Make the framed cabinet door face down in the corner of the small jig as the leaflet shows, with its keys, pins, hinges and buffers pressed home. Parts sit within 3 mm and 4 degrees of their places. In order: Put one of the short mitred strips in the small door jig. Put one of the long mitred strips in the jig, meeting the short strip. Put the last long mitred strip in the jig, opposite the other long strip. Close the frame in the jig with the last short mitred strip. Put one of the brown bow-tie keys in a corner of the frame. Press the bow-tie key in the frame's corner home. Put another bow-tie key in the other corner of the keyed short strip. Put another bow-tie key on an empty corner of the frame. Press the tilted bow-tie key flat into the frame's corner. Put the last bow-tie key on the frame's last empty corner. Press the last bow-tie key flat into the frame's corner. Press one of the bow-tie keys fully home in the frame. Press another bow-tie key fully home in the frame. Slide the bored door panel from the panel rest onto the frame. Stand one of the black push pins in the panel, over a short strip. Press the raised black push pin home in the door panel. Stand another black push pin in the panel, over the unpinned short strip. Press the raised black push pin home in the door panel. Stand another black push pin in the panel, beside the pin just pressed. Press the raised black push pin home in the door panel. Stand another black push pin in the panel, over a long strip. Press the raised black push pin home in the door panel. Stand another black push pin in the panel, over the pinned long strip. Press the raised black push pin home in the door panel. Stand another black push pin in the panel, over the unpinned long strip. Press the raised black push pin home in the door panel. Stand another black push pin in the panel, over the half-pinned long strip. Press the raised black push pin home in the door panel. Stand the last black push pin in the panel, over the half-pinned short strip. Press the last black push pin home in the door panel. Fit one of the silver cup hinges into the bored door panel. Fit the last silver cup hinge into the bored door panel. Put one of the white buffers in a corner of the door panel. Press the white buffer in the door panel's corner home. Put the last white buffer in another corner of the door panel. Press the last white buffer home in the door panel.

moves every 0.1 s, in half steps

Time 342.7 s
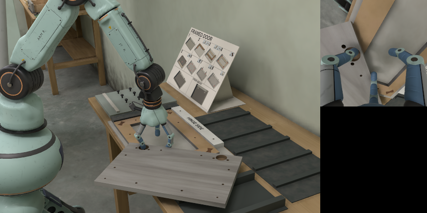C523 R487663552502599514591493540080t500452647i541524646m459525647e435532560

R510500506500518500500
R508500506500512500500t500501500
R508502508500508500500m498499500
R508502508502508500500t500503500
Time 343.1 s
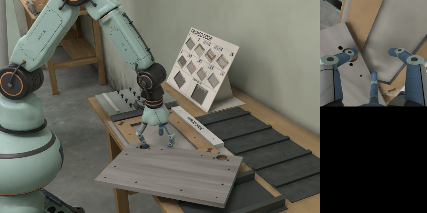C523 R489663553503599513594493532080t500450647i541524646m461525646e435532560

R510502508502508500500m496498500
R510502508500508500500t500504500
R510502508500508500500t500505500m495498500
R510502508500510500500m494498500
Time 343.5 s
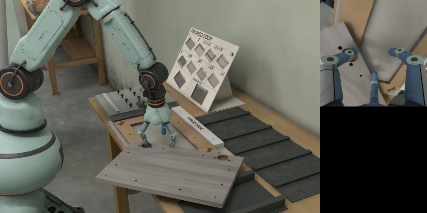C523 R491663555504599513596493528080t500449647i541524646m461525646e436533561

R510502508500510500500
R510502508502508500500t500506499m493497500
R509500510502508500500m492497500
R509500510500510500500t500507499m492496500
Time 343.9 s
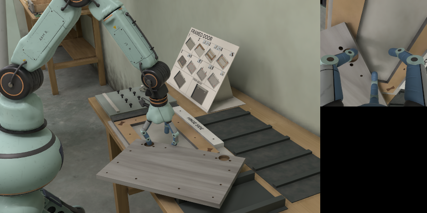C523 R493663557504599513597493524080t500451646i541524646m461526646e437533562

R508500508500510500500m492495500
R508500506502510500500t500506500m491495500
R508500506502512500500t500506500m491494500
R508502508500512502500
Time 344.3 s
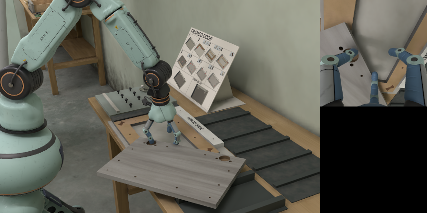C523 R495663558505599513598492519080t500451647i541524646m461526646e437534562

R508502508500510502500t500507500m490493500
R508502508500510500500
R508502508500510500500m489493500
R508502508502510500500m489492500
